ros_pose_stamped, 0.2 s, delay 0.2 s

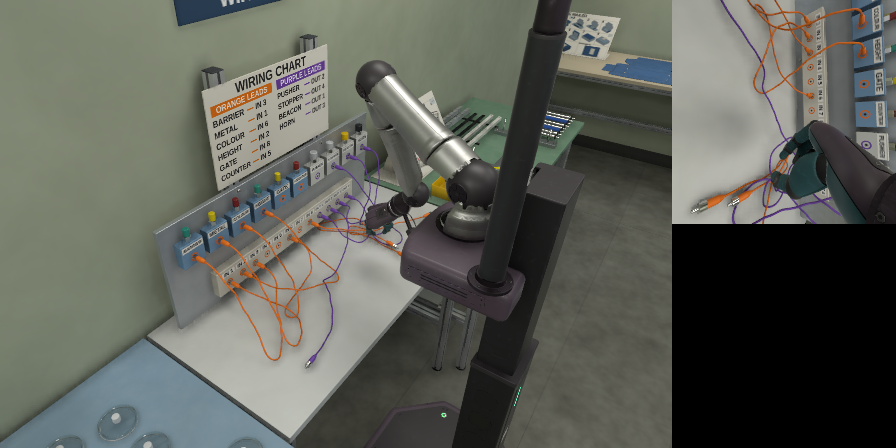R 397 -177 121, 23 -49 -84, 77 62 -15, 10, tips 15 29 125, 15 65 126, 7 44 74, -10 40 66, -21 39 60. Base. Camera -252 930 1055, 49 -66 -58, -81 -59 0
pose: {position: {x: 0.3972, y: -0.1772, z: 0.1213}, orientation: {x: 0.395, y: 0.875, z: -0.183, w: 0.212}}
gripper: {position: 0.0100}
thumb: {thumb_x: 0.0152, thumb_y: 0.0293, thumb_z: 0.1247}
index: {index_x: 0.0152, index_y: 0.0649, index_z: 0.1256}
middle: {middle_x: 0.0067, middle_y: 0.0436, middle_z: 0.0738}
ring: {ring_x: -0.0100, ring_y: 0.0399, ring_z: 0.0662}
little: {little_x: -0.0212, little_y: 0.0390, little_z: 0.0597}
base: {forward: 0.0000, left: 0.0000, turn_left: 0.000}

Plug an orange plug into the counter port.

pose: {position: {x: 0.3723, y: -0.2056, z: 0.1211}, orientation: {x: 0.657, y: 0.704, z: -0.213, w: 0.165}}
gripper: {position: 0.0096}
thumb: {thumb_x: 0.0150, thumb_y: 0.0292, thumb_z: 0.1247}
index: {index_x: 0.0153, index_y: 0.0645, index_z: 0.1258}
middle: {middle_x: 0.0066, middle_y: 0.0431, middle_z: 0.0733}
ring: {ring_x: -0.0100, ring_y: 0.0398, ring_z: 0.0667}
little: {little_x: -0.0209, little_y: 0.0389, little_z: 0.0597}
